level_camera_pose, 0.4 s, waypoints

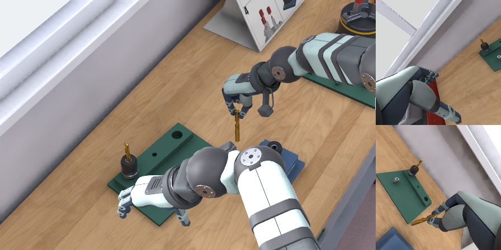R 90 1020 879, 2 100 -2, -86 2 51, 1, tips 13 29 105, 13 46 106, 6 37 53, -9 36 47. L -64 882 544, 0 100 0, 94 0 -35, 81, tips 13 10 103, 18 -89 104, 3 -89 105, -11 -90 102. Base. Camera 1229, -1 77 64, 100 1 0
R522755470502600498414502551001t500500500i500500500m500500500r500500500 L484721386500600500594500465081t500500500i500500500m500500500r500500500 B500500500

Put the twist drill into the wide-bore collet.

R545756468502600498414503551000t501510497i501490496
